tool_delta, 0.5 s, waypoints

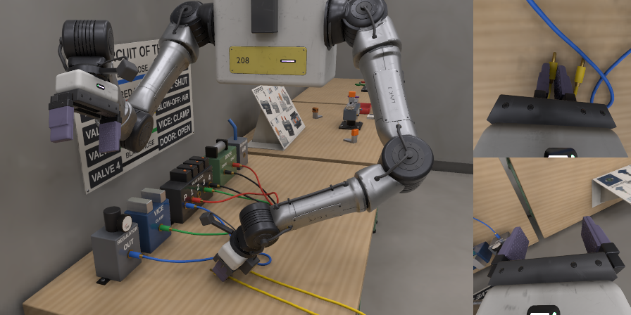R -250 193 683, 2 87 -49, -42 -43 -80, 94. L -43 564 865, -46 82 33, 58 0 81, 13. Base. Camera 585, -1 32 95, 100 2 0

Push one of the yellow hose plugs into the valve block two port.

R500500500 L548554470500501500487 B500500500
